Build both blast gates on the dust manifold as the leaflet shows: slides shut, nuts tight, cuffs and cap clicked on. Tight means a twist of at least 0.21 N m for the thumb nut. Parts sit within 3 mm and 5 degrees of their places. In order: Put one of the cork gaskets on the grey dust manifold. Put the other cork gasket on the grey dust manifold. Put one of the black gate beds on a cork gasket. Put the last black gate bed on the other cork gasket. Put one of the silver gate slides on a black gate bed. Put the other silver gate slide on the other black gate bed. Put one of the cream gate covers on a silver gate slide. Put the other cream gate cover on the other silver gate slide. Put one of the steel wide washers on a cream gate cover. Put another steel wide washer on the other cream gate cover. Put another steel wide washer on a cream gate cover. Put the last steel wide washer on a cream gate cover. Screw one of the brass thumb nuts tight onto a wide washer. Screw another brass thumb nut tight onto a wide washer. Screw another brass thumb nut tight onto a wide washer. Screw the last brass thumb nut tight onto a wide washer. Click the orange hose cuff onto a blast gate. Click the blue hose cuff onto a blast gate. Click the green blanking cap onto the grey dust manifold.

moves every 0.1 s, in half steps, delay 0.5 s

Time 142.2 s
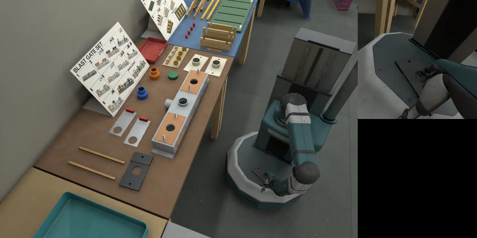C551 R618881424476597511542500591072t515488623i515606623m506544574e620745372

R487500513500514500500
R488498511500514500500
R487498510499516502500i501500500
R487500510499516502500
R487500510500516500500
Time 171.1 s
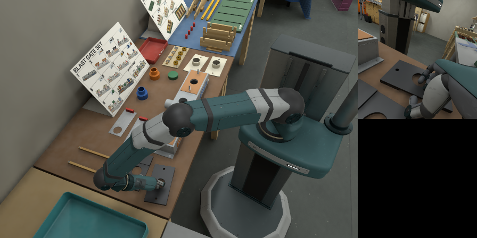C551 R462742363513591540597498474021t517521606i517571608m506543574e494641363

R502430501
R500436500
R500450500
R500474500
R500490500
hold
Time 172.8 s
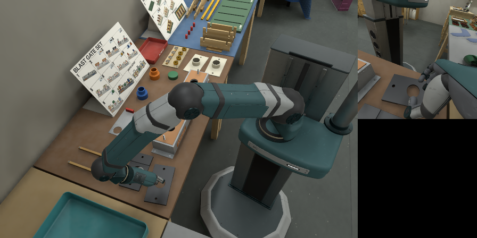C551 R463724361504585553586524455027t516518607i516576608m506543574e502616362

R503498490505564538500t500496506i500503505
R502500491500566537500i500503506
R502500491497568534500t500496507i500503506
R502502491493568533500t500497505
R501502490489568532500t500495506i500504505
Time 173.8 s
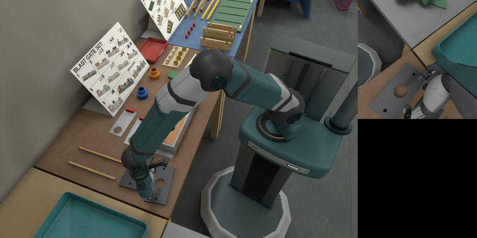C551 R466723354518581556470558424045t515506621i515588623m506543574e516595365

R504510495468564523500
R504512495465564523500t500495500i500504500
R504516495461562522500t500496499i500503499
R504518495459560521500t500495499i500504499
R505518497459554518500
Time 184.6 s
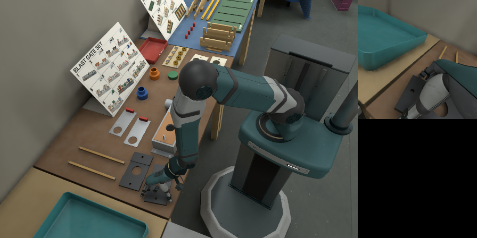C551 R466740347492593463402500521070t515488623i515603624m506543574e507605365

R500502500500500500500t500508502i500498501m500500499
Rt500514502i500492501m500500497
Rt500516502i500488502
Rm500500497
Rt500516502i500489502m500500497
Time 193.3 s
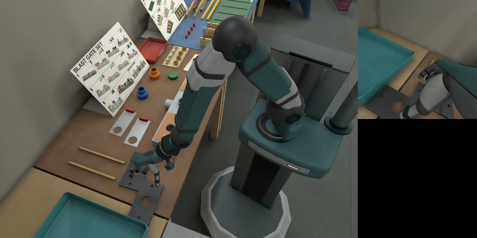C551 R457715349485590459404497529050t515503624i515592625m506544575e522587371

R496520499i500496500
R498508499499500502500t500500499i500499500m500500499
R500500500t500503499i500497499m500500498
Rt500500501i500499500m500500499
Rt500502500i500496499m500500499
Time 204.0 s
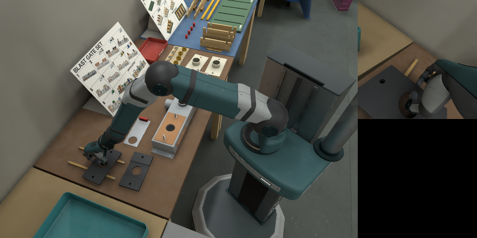C551 R399740387490598484407497535013t520527607i518565609m506545562e483618382

Rm500500502
Rm500500502
hold
R501498498t500499500i500501500
R504484498
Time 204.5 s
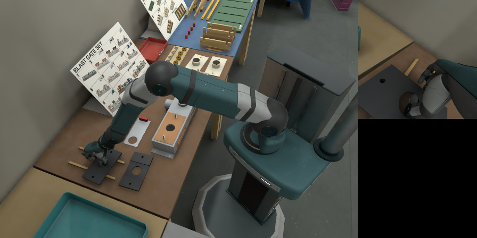C551 R399740387490598484407497535020t517523606i517571608m506543573e483618382

R508468496500500503500t499496500i499505500
R529458490501498511500t499496500
R549460481502498520500t499496500i499505499
R558476478501498530500t500497501
R554494480503498537500t500497501i500502500
R540502484502498533500
R526502488499500523500
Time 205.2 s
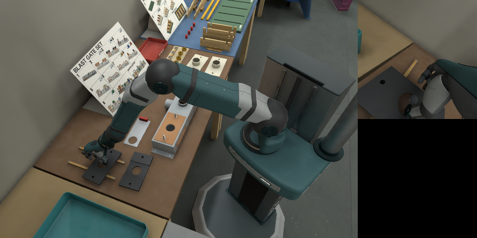C551 R401736386488598484407495535024t517520606i516574608m506543574e486613381

R514502493500500513500
hold
hold
hold
R498512496504496501500
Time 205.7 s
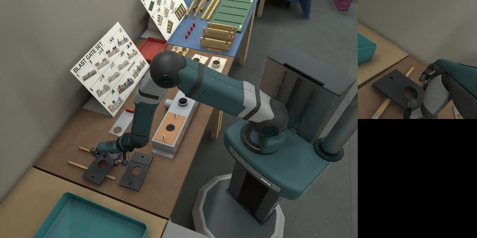C551 R412731382463592486411470533030t516515607i516578608m506543574e487609380

R498524490509492502500
R497532487510490503500
R495530488512490505500
R496530492
R497526497
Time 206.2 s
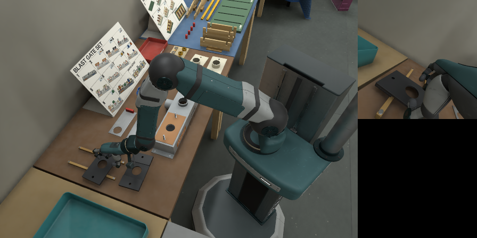C551 R413731381460591486412466533030t516515607i516578608m506543574e487611380

R493516502502500501500
R490508502
R489500504
R491496505
R493492505
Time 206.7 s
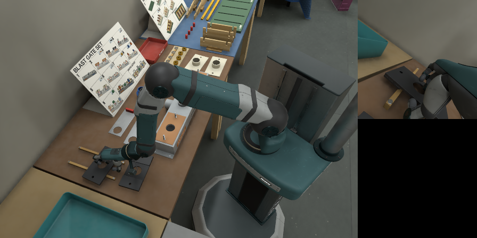C551 R412739379459591491411462524030t516515607i516578608m506543574e483618378

R495488503
R495482503
R493478502
R492474504501500498500
R488470505
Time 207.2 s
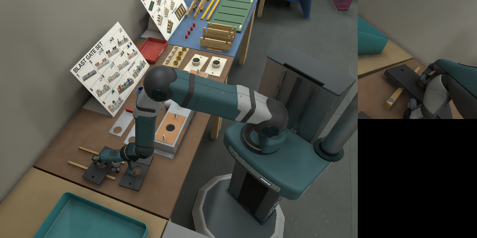C551 R410740380458591492411461524031t516515607i516578608m506543574e482619379

R484466507
R482464509502500501500
R480466509
R478468510503500500500
R474472512
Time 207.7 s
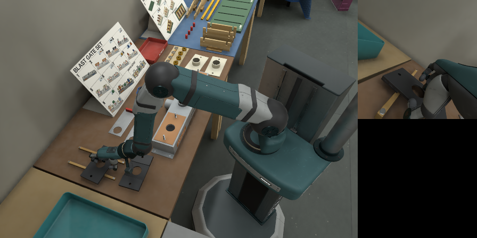C551 R408736381459591492411461524031t516515607i516578608m506543574e484616379

R473474514
R474478512501502498500
R477482512
R478488510
R482490509502500501500
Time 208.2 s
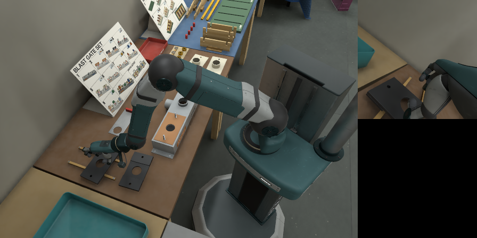C551 R403726383459591494411461523031t516515607i516578608m506543574e487610380

R491496505
hold
hold
hold
R515510492501498498500
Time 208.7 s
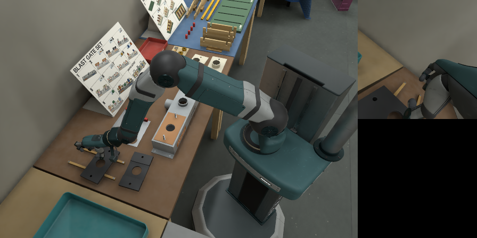C551 R396721386459591495411461524031t516515607i516578608m506543574e488609381

R533522483504496498500
R550534474507492498500
R560542469508490496500
R551546473505492497500
R535548480504494498500
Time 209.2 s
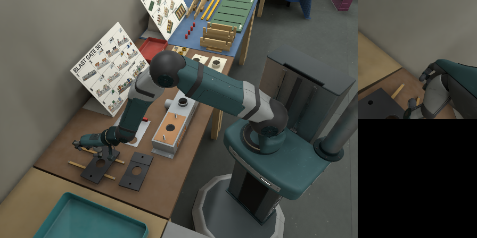C551 R397722386459591495411461523031t516515607i516578608m506543574e488609381

R517548488
R507546495
R501536498
R500526500
R500514500
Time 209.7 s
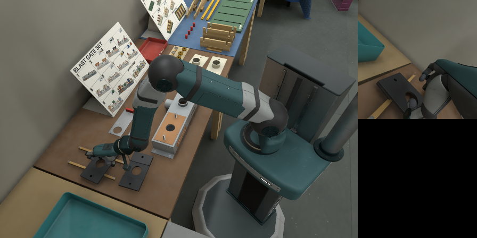C551 R409732380461592498409462515031t516515607i516578608m506543574e486612378

hold
hold
hold
hold
R500492500t500501500i500499500
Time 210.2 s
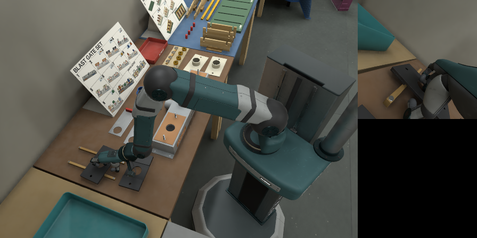C551 R410741379462592498409462514031t516515607i516578608m506543574e482619378

R500486503500500497500t500504500i501496499m500500498
R507486514502502488500t500509499i501491498m500500497
R514494524503502481500t500509498i501491498m500500497
R510498519502502486500t500501499i499501501m500500502
R502504507t500501499i500499500m500500501
R499510502t500497500i499503501m500500502
R500516500
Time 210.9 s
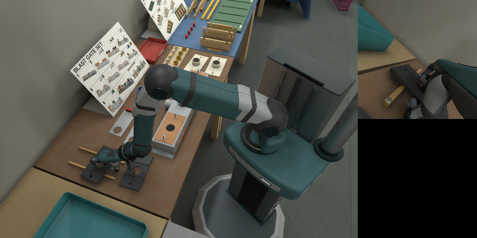C551 R410739380463593498408464514027t516518607i517575607m506543573e483618378

R502516501
R500514500
hold
R500502500
hold
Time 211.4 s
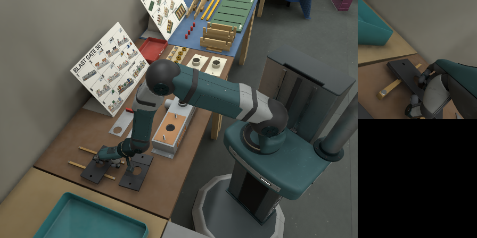C551 R412741383471596499405471515021t516521606i517572607m506543574e484616380

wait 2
R496502502t501500501
R491502505
R488500505
R486502507502500501500
R486502507
R488502505
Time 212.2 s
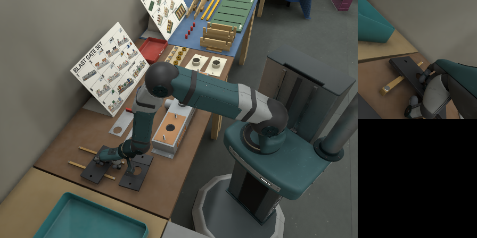C551 R412743383471596499405472515023t516521606i517573607m506543574e483617380

R491502505500500500500
R493502502t499501499
R496502502
hold
hold
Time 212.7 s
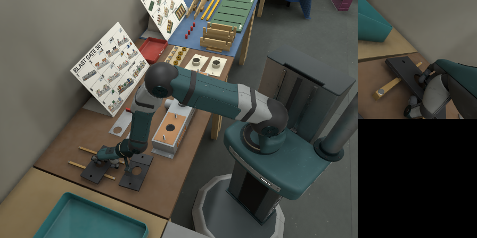C551 R409742384471596500405471515023t517520607i517573607m506543574e483618380

hold
R497496500
R497490500
R496482502
R496478502
R493474502
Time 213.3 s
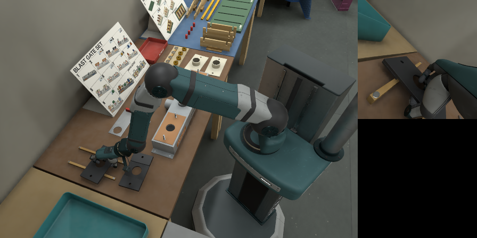C551 R408743385471596500405472515022t517521606i517573607m506543574e483619381

R490474502501500498500
R488472505
R484468507502500501500
R482468509502500501500
R480470509
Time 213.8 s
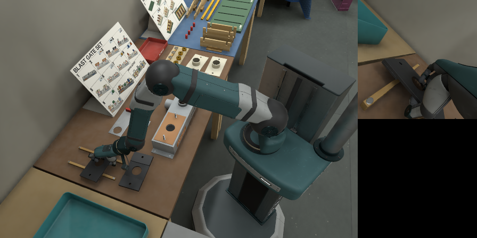C551 R406738386471596500405471515022t516521606i517573607m506543574e484615381

R478472510501500498500
R477476512
R477480512
R478484510502500501500
R480488509502500501500
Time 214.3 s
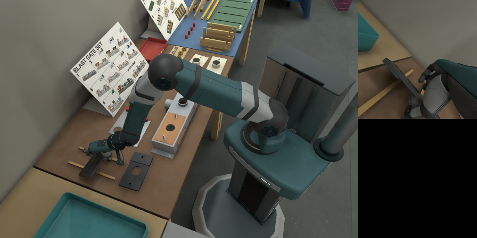C551 R402730387471596501405471515022t516521606i517573607m506543574e487611381

R484492507
R491496505
hold
hold
hold
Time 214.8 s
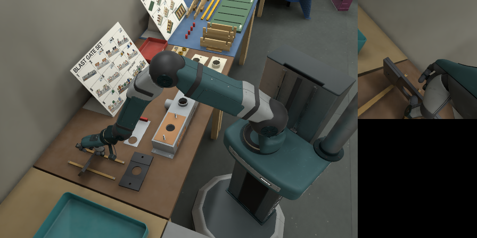C551 R397726390471596503405471515022t516521606i517573607m506543574e487610382

R497498503497502500500
R493496505494504501500
R491496505494506501500
R488496505494504501500
R486500501
R488504498
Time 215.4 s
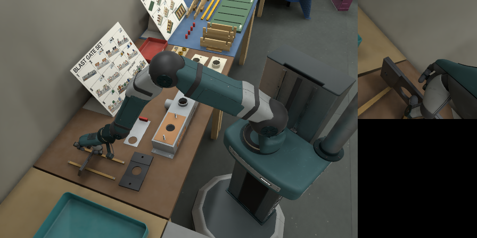C551 R395725391471596502406471516022t516521606i517573607m506543574e487610382

R490508494499500502500
R491510492
R491512492497500500500
R491512492
R488510495
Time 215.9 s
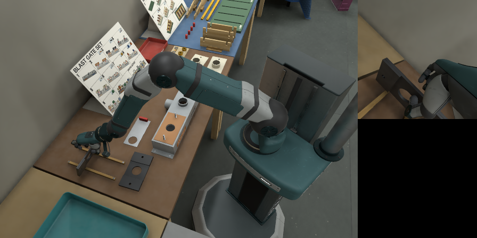C551 R392725392471596500406472519022t516521606i517573607m506543574e486612383

R487508500
R485502503
R485500506
R484496507502500501500
R484494507502500504500
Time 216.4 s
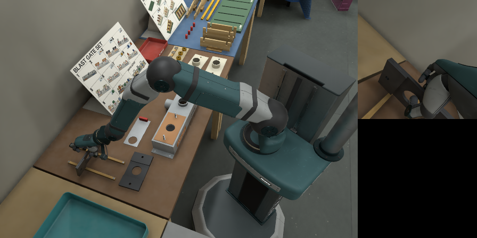C551 R389728390471596498406472520022t516521606i517573607m506543574e485615382

R484492507502500507500
R485492506502500507500
R488492505501500506500
R488492505501500506500
hold
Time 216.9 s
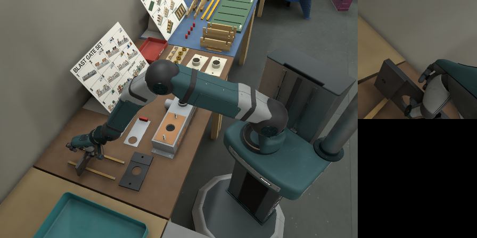C551 R385728391469595499407470520022t516521606i517573607m506543574e484618382

Rt500499500
hold
hold
hold
hold
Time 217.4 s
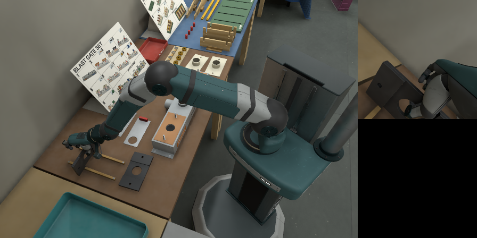C551 R382726393465594500408466519022t516521606i517573607m506543574e483619383

Rt501501500
R503494500
R507488498
R515486494t500501500
R522492492
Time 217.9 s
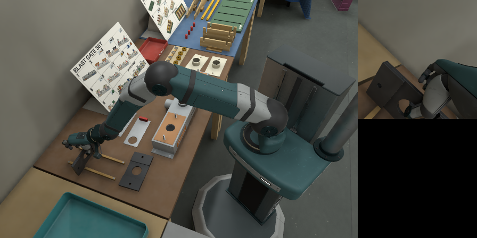C551 R382726393465594500408465519023t516520606i517573607m506543574e483619383

R528496492
R530500492
R529502490
R522504492498500499500
R512508495
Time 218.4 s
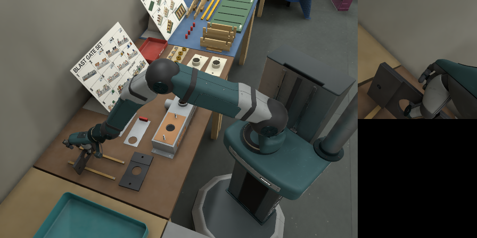C551 R384724392465594500408465519023t517520607i517573607m506543574e484616382

R501512498
R490514502500500497500
R479512506499500494500
R474510507501500493500
R472510508499500492500
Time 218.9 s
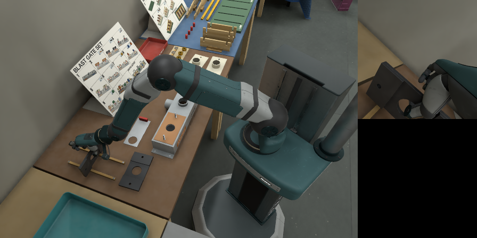C551 R391725390465594499408466519023t517521607i517573607m506543574e486613382

R472512508499500492500
R475514508499500489500
R476516506499500489500
R476516506499500489500
R478518508499500489500
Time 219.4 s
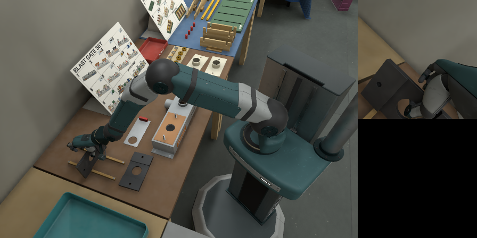C551 R386728391470595499407470519022t517521607i517573607m506543574e484618382

R479520506499500489500
R482522506499500489500t499500500
R485520506499500489500
R486520504497500487500
R489518504497500487500
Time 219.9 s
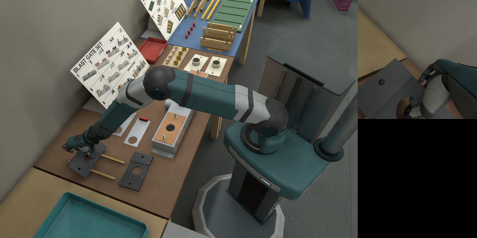C551 R380733393480598498404480520022t517521607i517573607m506543574e481625383

R490520502499500489500t500500499
R492522504498500490500
R493522502498500493500
R494516501498500496500
R497510500500500497500
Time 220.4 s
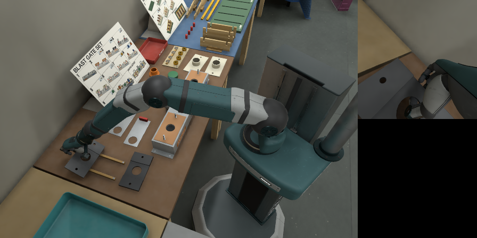C551 R376738394491600497402492520023t516521607i517573607m506543574e478634384

hold
hold
hold
Rt501500500
hold
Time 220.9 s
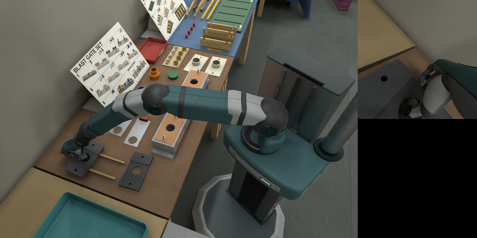C551 R375743394497600496402498521023t516520606i517573607m506543574e477642384

R500500500t499495501i500504500
R502502501t498495501
Rt498490506i499507505
R502498501t499492506
R502492501t499490508i499506507
R502492501t498492506i500504505
R502494501t498494504
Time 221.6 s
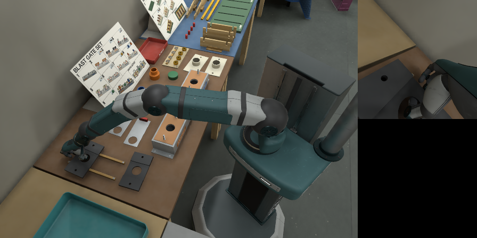C551 R375744395497600496402498521028t516517607i516576607m506543574e477642384

R503496500t498496503
R503492500
R501486498t500499500
R501476498t502507496i500499500
R504470498t503511498i500494499m500500499
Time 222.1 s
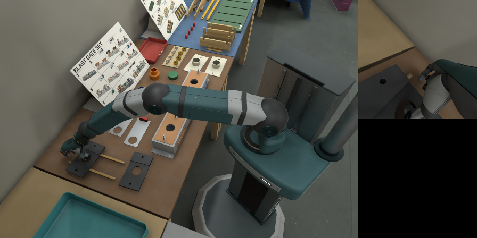C551 R375742395497600496402498521043t514506617i515584616m506543574e477640384

R505468497t502505497i500496494m499500500
R508472496t501504493i500497493m500500501
R507480498t501509491i501492493m500500501
R507490498t500501500i500499500
R504494498t500505500i501495498m500500497
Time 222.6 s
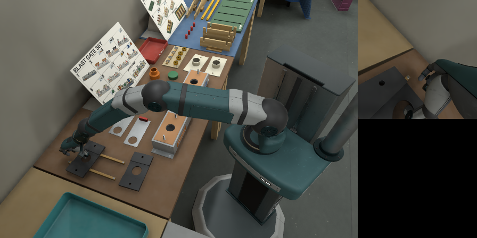C551 R375737395497600496402498521038t514510616i516582616m506543574e478636384

Rt500500497m500500499
Ri500499498m500500501
Ri500499500
Rt501503499m500500501
R506496499497504500500t501505499i501494498m500500498
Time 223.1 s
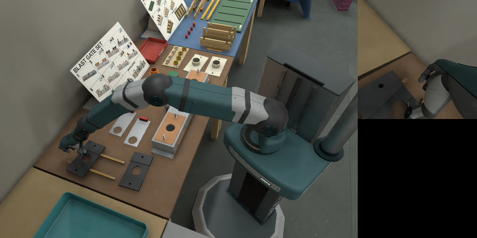C551 R377733394497600496402498521028t515516611i516576609m506543574e479630384

R517490498493510502500t500502500i500498500m500500499
R528484497486518504500t500505499i501494498m500500498
R539480496482526506500t500500501i499503501m500500501
R542488496481526505500
R532502496485520503500i499504501
R518508497490512502500
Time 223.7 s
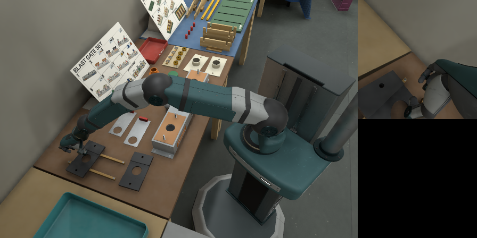C551 R378732394497600494403498523021t517521606i517570607m506543573e480628384

R506506499
hold
hold
hold
Ri500501502
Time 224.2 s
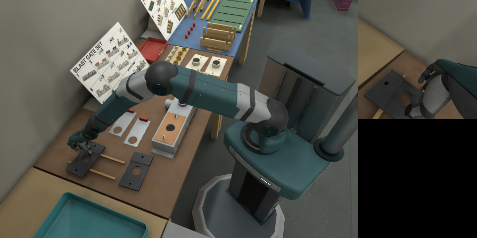C551 R387730392490598481409499541021t516522607i517572607m506543574e483619384

Rt501495508i498508511
Rt503484516i498520517
Rt499474515i499526513
Rt499473507i501519504
Rt498484501i501508500
Ri501505499
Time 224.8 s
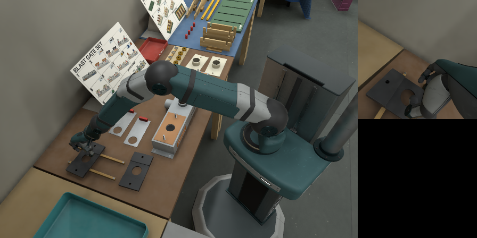C551 R387730392490598481409499542024t517520609i516575612m506543574e483619384

Rt498497499i500504499
Rt499498499
hold
Rt500499500
hold
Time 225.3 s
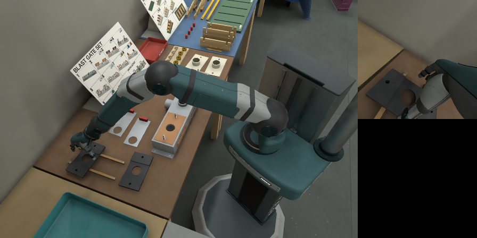C551 R387730392490598481409499542068t516490624i515603624m506543574e483619384

hold
hold
R500516500
R500532500
R500540500
R500536500
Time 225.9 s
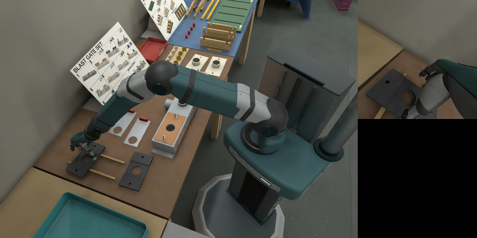C551 R387730392490598481409499542072t515487623i515606624m506543574e483619384

R501522498
hold
hold
Rt500509501i500496501
hold
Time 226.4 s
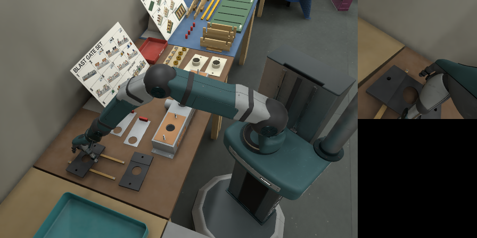C551 R387737392490598481409499542072t515488623i515606624m506543574e481625384

Rt500508501i500494501
Rt500501501i500492501
Rt500499500
Rt500507501i500496501
Rt500517501i500491502m500500497
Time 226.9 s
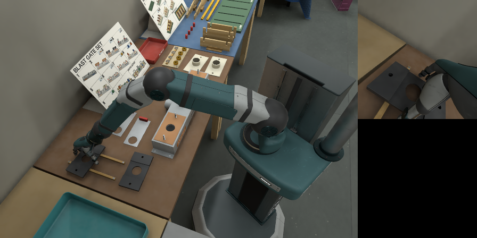C551 R387738392490598481409499542063t515494624i515602625m506543574e481625384

Rt500523501i500483502
Ri501480502m500500497
Rt501519501i501479502m500500497
Rm500500497
Rm500500497
